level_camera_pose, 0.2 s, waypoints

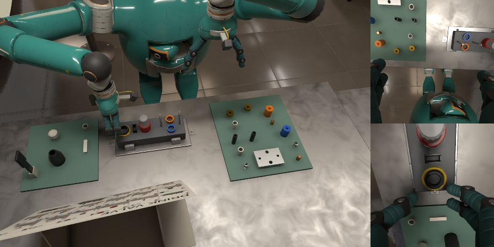R -209 723 504, 1 100 0, 15 0 -99, 41, tips 0 -29 145, 12 28 147, -12 29 146. L 79 532 567, 0 100 0, -99 0 -16, 126, tips 0 75 145, 12 -74 147, -12 -74 147. Base. Camera 821, 1 82 57, 100 -1 0
R448681376501600500515500401041t500500500i500500500m500500500 L520633392500600500401500484126t500500500i500500500m500500500 B500500500

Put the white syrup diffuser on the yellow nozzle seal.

R441680376500600500515500401041t500499500i500499500m500499500
